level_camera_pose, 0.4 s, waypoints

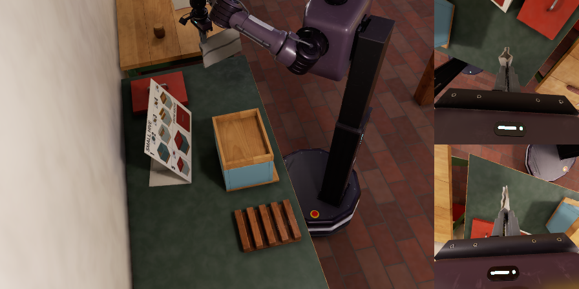R -23 1134 1529, 0 100 0, 54 0 -84, 6. L -164 1135 1433, -1 100 0, -54 0 84, 4. Base. Camera 1519, -7 80 60, 100 9 0
R494783632500600500554500416006 L459784608499600500446500584004 B500500500

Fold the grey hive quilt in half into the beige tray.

R494784632500600500554500416004 L459784608500600500446500584000 B514485578
